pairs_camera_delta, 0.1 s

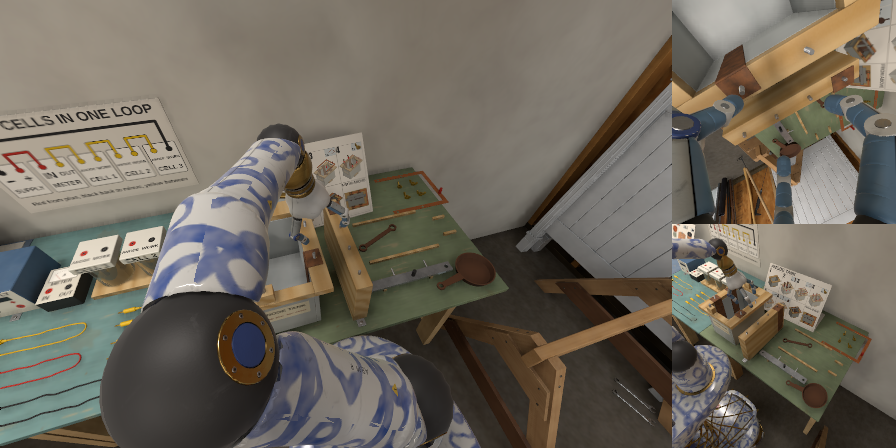R -38 -5 645, 19 44 88, 60 -76 25, 94, tips 0 -55 146, 48 27 146, -48 27 146. Base. Camera 773, 0 -67 -74

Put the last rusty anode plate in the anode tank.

position x=+2 y=-22 z=+20 rotation rx=+0.5 ry=-18.9 rz=-21.2 grip=+1 thumb thumb_x=+0 thumb_y=+0 thumb_z=+0 index index_x=+0 index_y=+0 index_z=+0 middle middle_x=+0 middle_y=+0 middle_z=+0 | base forward=+0 left=+0 turn_left=+0.0
